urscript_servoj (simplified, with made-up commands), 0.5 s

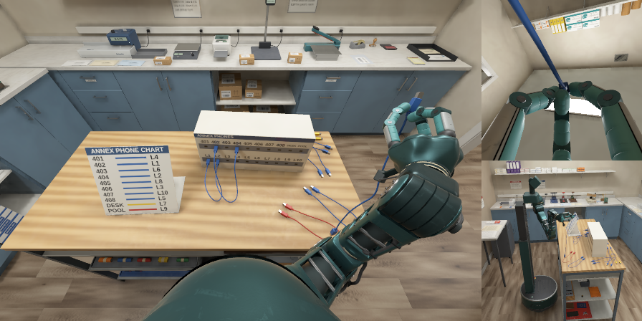R joints 58 40 141 11 -107 -47, 430 -359 523, 92 -31 22, 9 74 67, 9, tips 0 -9 153, 16 9 154, 10 -6 134. Torso joints 759. Base. Head 0 50. Camera 107 0 749, 64 0 -77, 0 -100 0
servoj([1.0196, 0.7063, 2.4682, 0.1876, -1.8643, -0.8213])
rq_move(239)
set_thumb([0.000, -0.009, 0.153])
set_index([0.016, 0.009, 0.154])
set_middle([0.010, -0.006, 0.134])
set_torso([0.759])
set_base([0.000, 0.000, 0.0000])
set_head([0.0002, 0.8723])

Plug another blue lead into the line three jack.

servoj([1.0228, 0.7186, 2.4750, 0.1923, -1.8676, -0.8102])
rq_move(255)
set_thumb([0.000, 0.001, 0.147])
set_index([0.004, 0.002, 0.148])
set_middle([0.010, -0.006, 0.133])
set_base([0.000, 0.000, -0.0005])
